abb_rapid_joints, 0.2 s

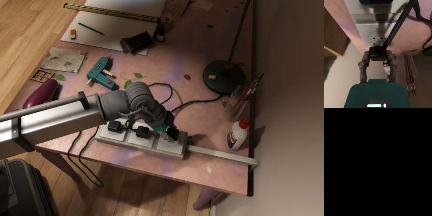R joints -78 159 159 -16 -66 35, 282 847 94, 33 35 -88, -73 69 0, 35. Torso joints 525. Camera 537 642 761, -45 29 -85, 53 85 1
MoveAbsJ [-77.9,158.5,158.5,-16.2,-65.8,34.8], vmax, fine, tool0;
g_MoveTo 35.4;
Set_torso [524.9];

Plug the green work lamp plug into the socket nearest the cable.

MoveAbsJ [-77.9,158.7,158.7,-16.2,-65.9,34.9], vmax, fine, tool0;
g_MoveTo 25.6;
Set_torso [508.1];
